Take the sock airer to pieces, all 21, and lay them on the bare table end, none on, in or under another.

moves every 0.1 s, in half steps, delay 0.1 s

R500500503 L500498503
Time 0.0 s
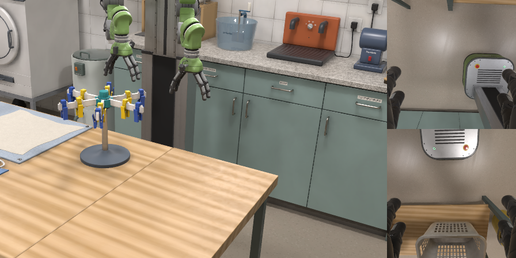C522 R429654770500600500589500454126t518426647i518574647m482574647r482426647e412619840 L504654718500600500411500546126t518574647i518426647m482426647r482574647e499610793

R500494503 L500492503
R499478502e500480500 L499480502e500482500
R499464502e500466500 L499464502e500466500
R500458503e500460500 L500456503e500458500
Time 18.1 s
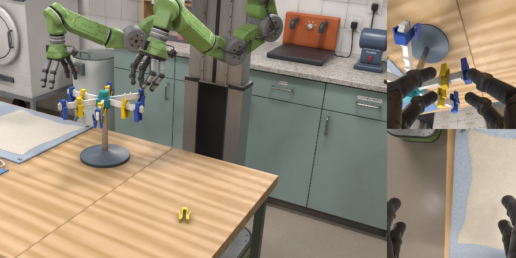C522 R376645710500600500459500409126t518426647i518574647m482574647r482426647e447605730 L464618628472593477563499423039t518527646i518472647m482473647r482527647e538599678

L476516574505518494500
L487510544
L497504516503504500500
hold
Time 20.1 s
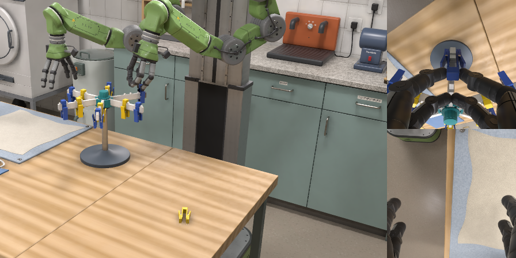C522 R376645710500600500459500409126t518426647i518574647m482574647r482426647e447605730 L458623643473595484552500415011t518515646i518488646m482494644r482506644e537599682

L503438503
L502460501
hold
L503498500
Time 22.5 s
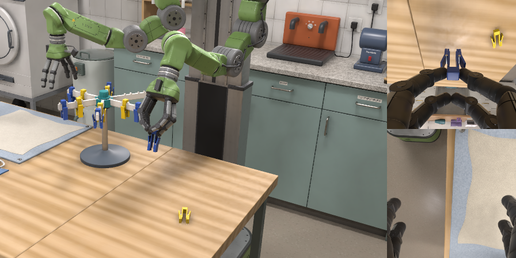C522 R376645710500600500459500409126t518426647i518574647m482574647r482426647e447605730 L478637564478583448592501462011t518515647i518488647m482493644r482507644e534606658

L525568425489480504500
L523568424487480503500
L523568424487480503500
L525568425489480501500
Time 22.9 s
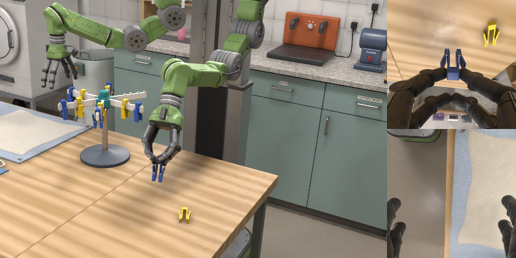C522 R376645710500600500459500409126t518426647i518574647m482574647r482426647e447605730 L484652547485579440597500476011t518515647i518488647m482493644r482507644e532607651

L524568426490480502500
L522566435490482502500
L516560487492490501500
L513556541
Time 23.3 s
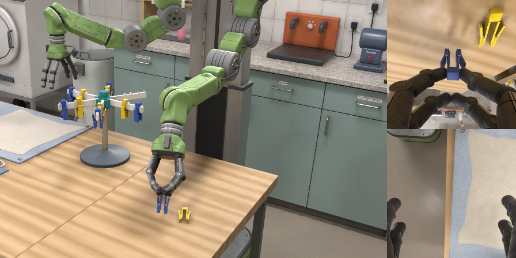C522 R376645710500600500459500409126t518426647i518574647m482574647r482426647e447605730 L488664534492575435599500487011t518515647i518488647m482493644r482507644e530604643

L509554564i500507497
L507552558499500502500
L504550539
L502542520
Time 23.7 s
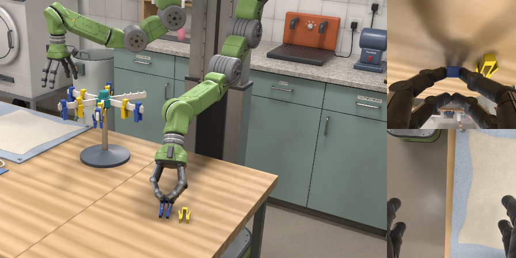C522 R376645710500600500459500409126t518426647i518574647m482574647r482426647e447605730 L489677546492574434599500488011t518515647i518488647m482493644r482507644e533612652

L501524506
hold
hold
hold
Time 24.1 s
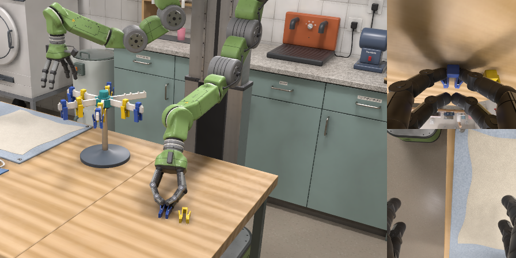C522 R376645710500600500459500409126t518426647i518574647m482574647r482426647e447605730 L489680547492574434599500488011t518515647i518488646m482493644r482507644e533612652

L503500503t500497499i500503499m500501500r500499500
L503496503t500499500i500501500m500501500r500499500
L503492503t500501500i500499500m500499500r500501500
L502482501t500502500i500499500m500498500r500502500
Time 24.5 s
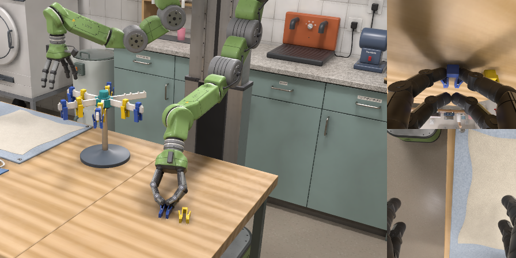C522 R376645710500600500459500409126t518426647i518574647m482574647r482426647e447605730 L489679547492574434599500488013t518516647i518487647m482493644r482507644e533612652

L499458504500502500500t500502500i500498500m500497500r500503500
L496434512503508500500t500503500m500496500r500504500
L483420530507526498500t500508499i500491499m500489501r500512501
L469414547511542496500t500510500i500488500m500485502r500515502
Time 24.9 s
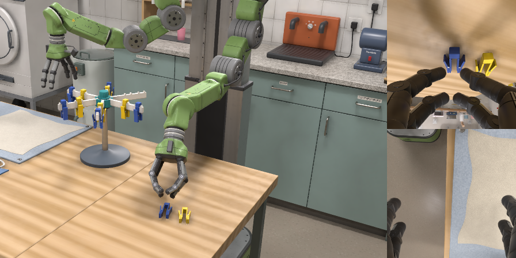C522 R376645710500600500459500409126t518426647i518574647m482574647r482426647e447605730 L487667550487576436598500479022t518521647i518483647m482487645r482513645e535612656

L461416561515554494500t500507500i500490500m500487502r500513502
L454418566518560494500m500492501r500508501
L452422569516562493500m500496501
L450424570516562490500
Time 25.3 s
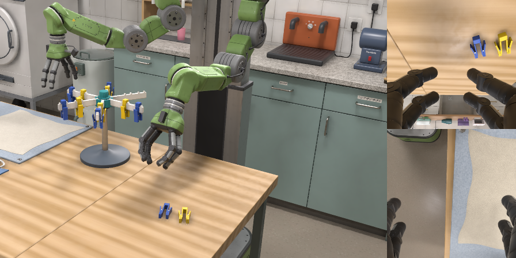C522 R376645710500600500459500409126t518426647i518574647m482574647r482426647e447605730 L479652562470582452585500447038t518527647i518474647m482475646r482525646e537610658

L449424572516562487500r500501500
L451424573514564486500m500499500
L452424575511564486500
L452428577510562485500e465456477
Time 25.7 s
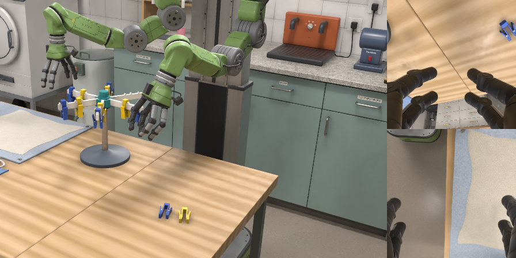C522 R376645710500600500459500409126t518426647i518574647m482574647r482426647e447605730 L468636578461589475552499415038t518528647i518473647m482473647r482527646e534603656

L454434579508562484500e458456479
L453440580507564482500
L456452583505564481500
L459462585502562481500
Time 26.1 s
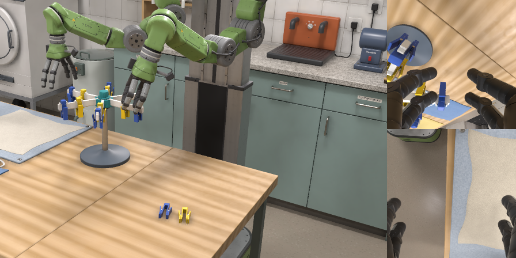C522 R376645710500600500459500409126t518426647i518574647m482574647r482426647e447604730 L457623598468595498504499400038t518528647i518473647m482473647r482527646e524592653

L462474588500562482500
L465488587498562483500
L474504577499552486500
L484516561499540489500
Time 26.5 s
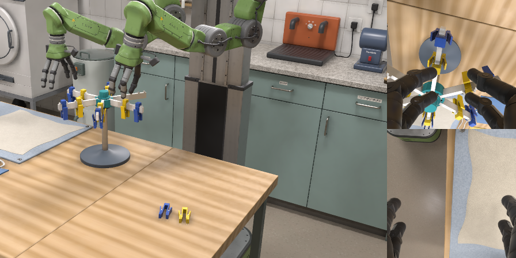C522 R376645710500600500459500409126t518426647i518574647m482574647r482426647e447604730 L450620614480598507466499406038t518528647i518473647m482473647r482527646e518587656

L494514536498522493500
hold
hold
L504498501502500501500
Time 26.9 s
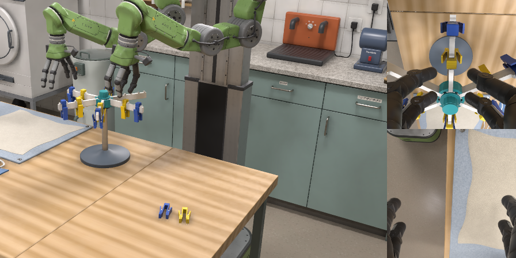C522 R376645710500600500459500409126t518426647i518574647m482574647r482426647e447604730 L448622620485599508453500412038t518528647i518473647m482473647r482527646e515587659

hold
hold
L502518501t500497500i500503500m500503500r500498500
L502538501t500495500i500505500m500505500r500495500
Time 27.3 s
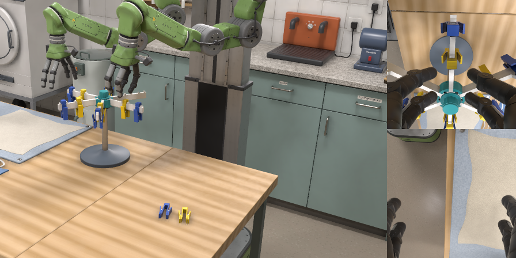C522 R376645710500600500459500409126t518426647i518574647m482574647r482426647e447604730 L448622620484598508453500412038t518527647i518473647m482473647r482527646e515587659

L502538501500502500500t500495500i500505500m500505500
L503522500t500495500i500505500m500505500r500496500
L504510501t500495500i500505500m500506500r500496500
Lt500495500i500505500m500506500r500496500
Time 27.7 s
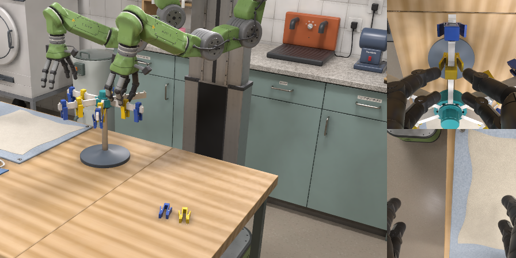C522 R376645710500600500459500409126t518426647i518574647m482574647r482426647e447604730 L448629620485598508452500412024t518520647i518480647m482480647r482521646e516592659

Lt500495500i500505500m500506500r500496500
Lt500495500i500505500m500506500r500496500
Lt500495500i500505500m500506500r500496500
L503496500t500495500i500506500r500496500
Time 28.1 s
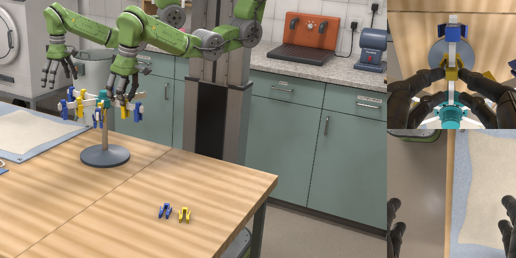C522 R376645710500600500459500409126t518426647i518574647m482574647r482426647e447604730 L448629620485598508452500412013t518514647i518485647m482487647r482516646e516592659

L503484500t500500499i500501500r500496501
L503470500t500501499r500496500
L504452501t500496499i500506498m500504499r500498499
L503440503t500490497i500513495m500510496r500493496
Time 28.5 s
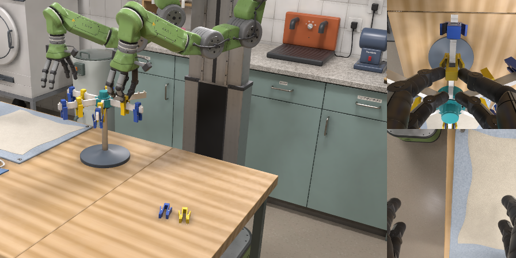C522 R376645710500600500459500409126t518426647i518574647m482574647r482426647e447604730 L448625620485598508453500412014t518515647i518485648m482489647r482512647e516590659

L503434503t500486495i500518492m500515493r500488494
L504438501t500486494i500520491m500513493r500487494e497442497
L503462500m500510495r500490496e498456499
L503486500
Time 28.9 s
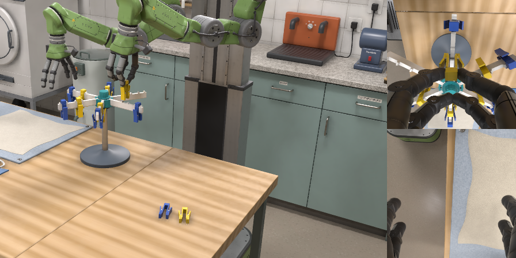C522 R376645710501600500459500409126t518426647i518574647m482574647r482426647e447604730 L448612620484598508453500412010t518512647i518486647m482496644r482508644e515580659

hold
hold
L506496471502486504500t500488495i500518492m500508496r500492496
L508496439505470509500t500490496i500515494m500506497r500494497
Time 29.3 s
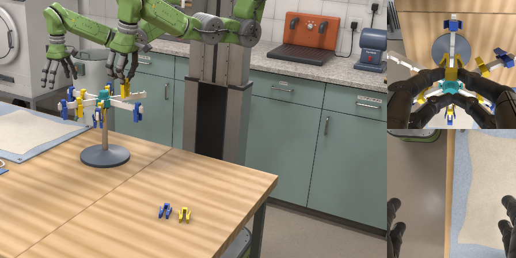C522 R376645710500600500459500409126t518426647i518574647m482574647r482426647e447604730 L448612619484598508453500412010t518512647i518486647m482496644r482508644e515578659

L514508413506456515500t500491497i500514495m500504498r500496498
L520526400503448518500t500492497i500513495m500503498r500497499
L525544397501444521500t500492497i500512496m500503499r500497499
L528556399499442523500t500493497i500511496m500502499r500498499
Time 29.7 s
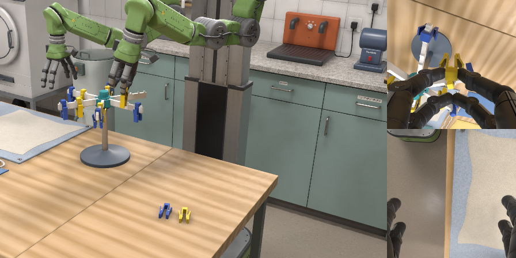C522 R376645710500600500459500409126t518426647i518574647m482574647r482426647e447604730 L450615600472596505485501401011t518513647i518486647m482496644r482508644e517580651

L530566406498442522500
L532572410495442522500i500510496m500502499
L534578411494442521500r500499500
L532580413489444520500
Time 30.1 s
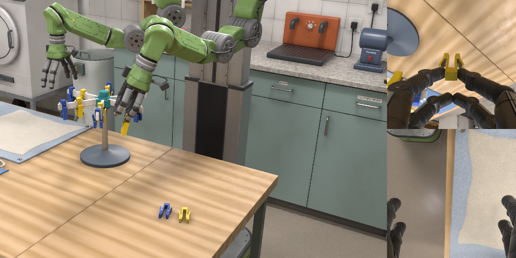C522 R376645710500600500459500409126t518426647i518574647m482574647r482426647e447604730 L456632577458590487531501405011t518513647i518486647m482495644r482509644e526593647

L534584414488444518500t500494498
L534584417486444517500m500501500
L534584417485444516500
L533584418483444515500
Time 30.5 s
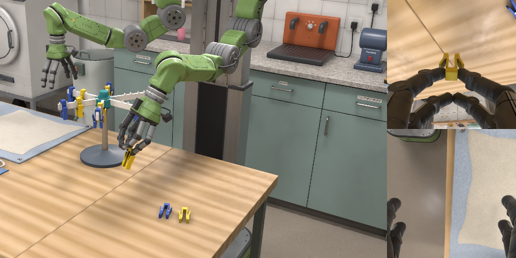C522 R376645710500600500459500409126t518426647i518574647m482574647r482426647e447604730 L463649557458583463566500425011t518513647i518486647m482495645r482509645e529601647

L530582422483444515500
L532578433483448512500
L532566482487468507500
L532558534
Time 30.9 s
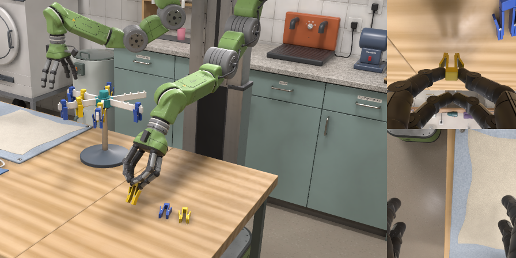C522 R376645710500600500459500409126t518426647i518574647m482574647r482426647e447604730 L468664543467576444586501450011t518513647i518486647m482495645r482509645e528603644

L533556555497496500500
L526550550
L519550534i500509497
L510542516
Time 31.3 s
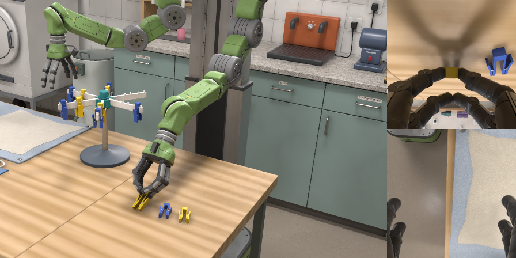C522 R376645710500600500459500409126t518426647i518574647m482574647r482426647e447604730 L474675553468575442588500452011t518513647i518486647m482495645r482509645e533611653

L505524507
hold
hold
L503502503
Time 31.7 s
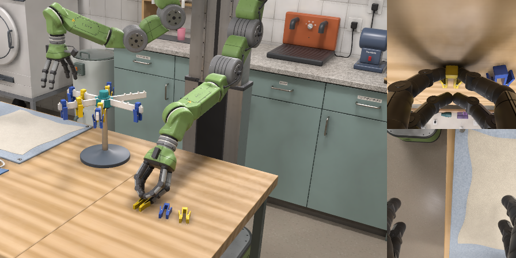C522 R376645710501600500459500409126t518426647i518574647m482574647r482426647e447604730 L475679554468574441588500452011t518513647i518487647m482495645r482509645e534612655

Lt500495498i500506498r500499500
L503500503t500498499i500502499m500501500
L503496503t500501500i500499500m500499500r500501500
L502490501i500499500m500498500
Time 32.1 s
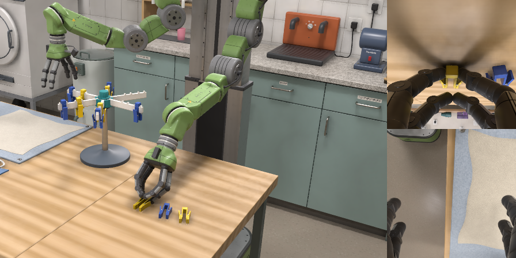C522 R376645710500600500459500409126t518426647i518574647m482574647r482426647e447604730 L475679554468574441588500452012t518514647i518486647m482495645r482509645e534612655

L502482501t500501500i500499500m500498500r500502500
L502460504500504500500t500502500i500498500m500497500r500503500
L501436508501508498500t500505499i500495499m500492500r500507500
L499416523505520497500t500510499i500490499m500485501r500513501
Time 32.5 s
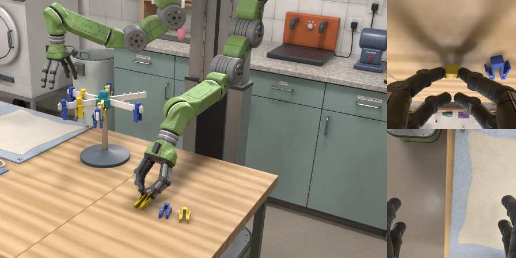C522 R376645710500600500459500409126t518426647i518574647m482574647r482426647e447604730 L475672555467575443586500450019t518517647i518483647m482491645r482513645e535612656

L497408539511534493500t500510500i500490500m500483502r500514502
L494406549513548490500t500507500
L493408556516556487500m500493501
L492410561515558484500
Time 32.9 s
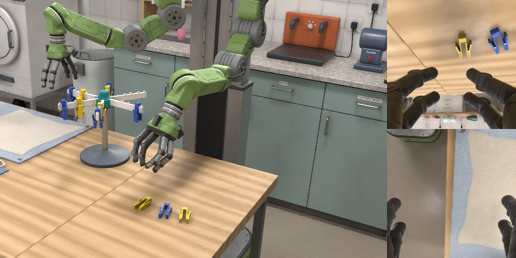C522 R376645710500600500459500409126t518426647i518574647m482574647r482426647e447604730 L473655564458580458571499429037t518527647i518474647m482475647r482526647e537609658

L491412562514558483500
L488416565512558482500
L486422568511558480500
L483428571506560479500
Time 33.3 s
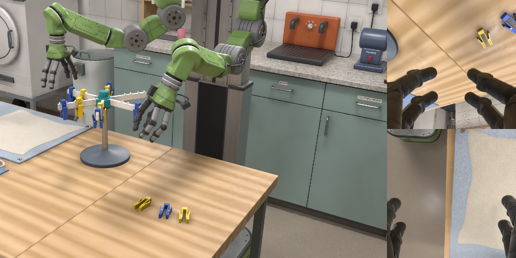C522 R376645710500600500459500409126t518426647i518574647m482574647r482426647e447604730 L471637578457588483536499407039t518528647i518473647m482473647r482527647e536602655

L482434576506560479500
L480444579505558478500
L476454581502558478500
L470466584499558479500
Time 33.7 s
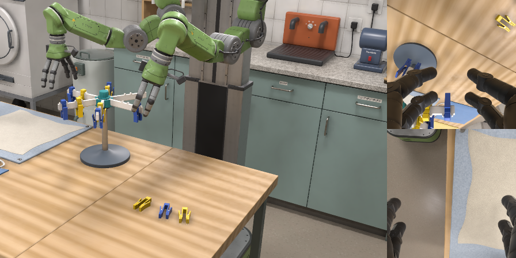C522 R376645710500600500459500409126t518426647i518574647m482574647r482426647e447604730 L467625595468595501494499400039t518528647i518473647m482473647r482527647e530593653

L469478586498556480500
L471492577497548482500
L476502561497536487500
L487502535498520493500
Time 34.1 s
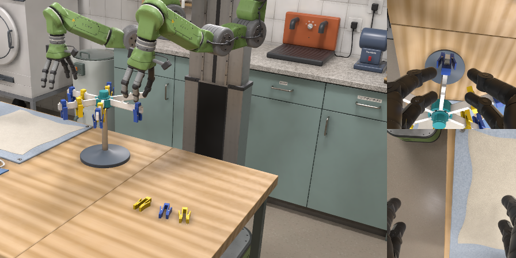C522 R376645710500600500459500409126t518426647i518574647m482574647r482426647e447604730 L460621611483598507458499409039t518528647i518473647m482473647r482527647e524587657

L497500513500508497500
hold
hold
L503522497502502501500t500497500i500503500m500503500r500497500
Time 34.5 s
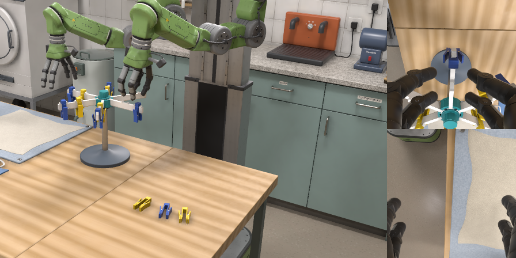C522 R376645710500600500459500409126t518426647i518574647m482574647r482426647e447604730 L459622614485599508453500412039t518528647i518473647m482473647r482527647e522586659

L503542497502504501500t500495500i500505500m500506500r500495500
L503538497t500495500i500505500r500495500
L503522500t500495500i500505500m500506500r500495500
Lt500495500i500505500m500506500r500495500
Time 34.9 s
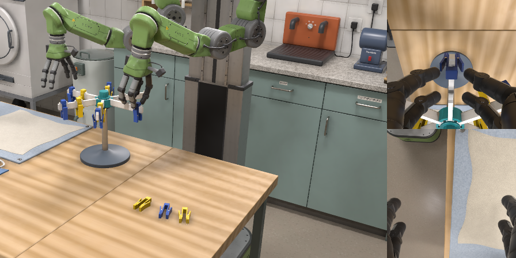C522 R376645710500600500459500409126t518426647i518574647m482574647r482426647e447604730 L459629613485598509451501413029t518522647i518478647m482479647r482522647e522590658

L504502501t500495500i500505500m500506500r500495500
Lt500495500i500506500m500506500r500495500
Lt500495500i500506500m500506500r500495500
Lt500495500i500506500m500505500r500495500
